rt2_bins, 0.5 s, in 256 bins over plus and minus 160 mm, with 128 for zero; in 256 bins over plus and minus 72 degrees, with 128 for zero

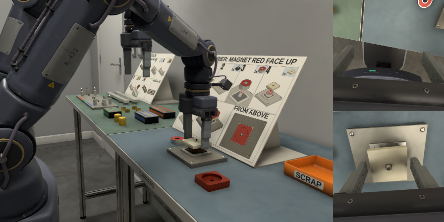R 502 -230 48, 0 0 -100, -8 -100 0, 70. L 446 -5 214, 0 0 -100, 0 -100 0, 110. Camera 36 -797 275, 54 82 -20, 84 -55 1

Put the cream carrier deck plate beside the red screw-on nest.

0 128 128 127 128 128 128 116 128 128 128 128 128 128 0
